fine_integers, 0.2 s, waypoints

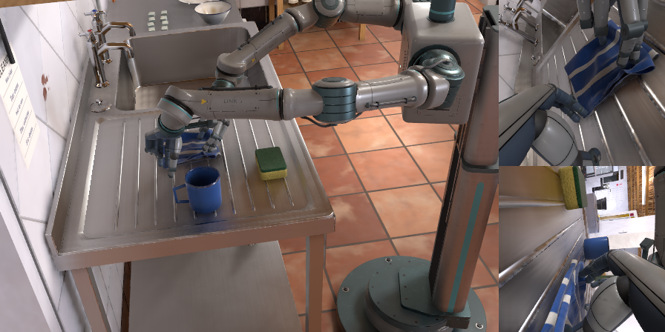R 643 236 917, 54 43 -72, -44 88 19, 73, tips 14 3 122, 24 91 122, 7 91 124, -8 31 78, -18 32 71. L 711 361 921, 13 25 -96, -54 83 15, 50, tips 15 -15 122, 24 -80 123, 6 -80 123, -9 -32 78, -18 -32 70. Camera 295 1423 1720, 16 -79 -59, -99 -15 -5
64315,23592,91737,-4683,23784,4406,7328,1425,303,12219,2384,9129,12243,678,9135,12353,-839,3116,7839,-1832,3233,7060,71144,36085,92111,-8042,28182,3102,4988,1512,-1509,12184,2361,-7987,12295,631,-8006,12285,-860,-3162,7801,-1823,-3242,6995

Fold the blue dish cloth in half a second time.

64345,23945,91411,-4482,23857,4098,9310,2332,-2310,11648,2382,10096,12021,673,10181,12313,-839,3114,7770,-1810,3243,7103,71181,36120,91821,-8035,28212,3086,4979,1515,-1484,12183,2357,-7985,12294,627,-8008,12282,-862,-3148,7759,-1785,-3271,7054
